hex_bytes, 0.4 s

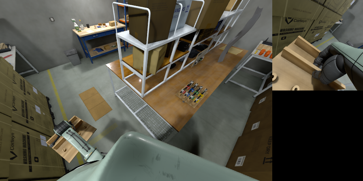R -551 797 242, 0 100 0, -87 0 49, 5, tips 19 43 148, 31 67 150, 7 68 150, -13 52 68. Base. Head -69 49. Camera 911, 0 75 66, 100 0 0

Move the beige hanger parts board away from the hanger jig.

7F97F9805800800800FFF800800800800800800800800800800800800D797AE671800800
